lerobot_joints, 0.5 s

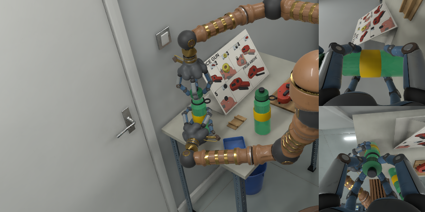R joints 14 85 -90 81 85 -90 -151, 725 58 273, 0 0 -100, -78 -62 0, 53, tips 0 -36 179, 37 1 178, 0 37 178, -36 0 178. L joints -51 26 85 81 64 -95 -51, 726 55 117, 45 -89 0, -63 -32 -71, 96, tips 0 60 178, 55 1 178, -1 -56 178, -59 -2 178. Torso joints 443. Base. Camera -222 1047 1363, 60 -48 -64, -73 -66 -19
{"right_j1.pos": 13.8, "right_j2.pos": 85.5, "right_j3.pos": -89.7, "right_j4.pos": 81.4, "right_j5.pos": 85.1, "right_j6.pos": -89.6, "right_j7.pos": -150.8, "right_grip.pos": 27, "right_thumb_x.pos": 0.0, "right_thumb_y.pos": -35.5, "right_thumb_z.pos": 178.5, "right_index_x.pos": 37.0, "right_index_y.pos": 0.7, "right_index_z.pos": 178.3, "right_middle_x.pos": -0.4, "right_middle_y.pos": 37.2, "right_middle_z.pos": 178.3, "right_ring_x.pos": -36.0, "right_ring_y.pos": 0.0, "right_ring_z.pos": 178.2, "left_j1.pos": -50.8, "left_j2.pos": 25.8, "left_j3.pos": 85.2, "left_j4.pos": 81.2, "left_j5.pos": 63.8, "left_j6.pos": -94.5, "left_j7.pos": -51.1, "left_grip.pos": 49, "left_thumb_x.pos": 0.0, "left_thumb_y.pos": 60.0, "left_thumb_z.pos": 178.4, "left_index_x.pos": 55.5, "left_index_y.pos": 1.3, "left_index_z.pos": 178.0, "left_middle_x.pos": -1.5, "left_middle_y.pos": -55.7, "left_middle_z.pos": 178.0, "left_ring_x.pos": -59.2, "left_ring_y.pos": -1.9, "left_ring_z.pos": 178.2, "t1.pos": 442.7, "forward.pos": 0.0, "left.pos": 0.0, "turn_left.pos": 0.0}

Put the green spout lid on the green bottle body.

{"right_j1.pos": 14.0, "right_j2.pos": 85.4, "right_j3.pos": -89.7, "right_j4.pos": 81.5, "right_j5.pos": 85.0, "right_j6.pos": -89.6, "right_j7.pos": -150.8, "right_grip.pos": 20, "right_thumb_x.pos": 0.0, "right_thumb_y.pos": -29.5, "right_thumb_z.pos": 176.2, "right_index_x.pos": 29.1, "right_index_y.pos": 1.1, "right_index_z.pos": 175.4, "right_middle_x.pos": -0.3, "right_middle_y.pos": 27.4, "right_middle_z.pos": 174.9, "right_ring_x.pos": -28.7, "right_ring_y.pos": 0.5, "right_ring_z.pos": 175.4, "left_j1.pos": -50.8, "left_j2.pos": 25.9, "left_j3.pos": 85.2, "left_j4.pos": 81.2, "left_j5.pos": 63.8, "left_j6.pos": -94.5, "left_j7.pos": -51.1, "left_grip.pos": 41, "left_thumb_x.pos": 0.0, "left_thumb_y.pos": 48.1, "left_thumb_z.pos": 176.1, "left_index_x.pos": 40.3, "left_index_y.pos": -9.7, "left_index_z.pos": 173.9, "left_middle_x.pos": 10.2, "left_middle_y.pos": -41.5, "left_middle_z.pos": 174.0, "left_ring_x.pos": -44.4, "left_ring_y.pos": 9.9, "left_ring_z.pos": 175.3, "t1.pos": 442.7, "forward.pos": 0.0, "left.pos": 0.0, "turn_left.pos": 0.0}
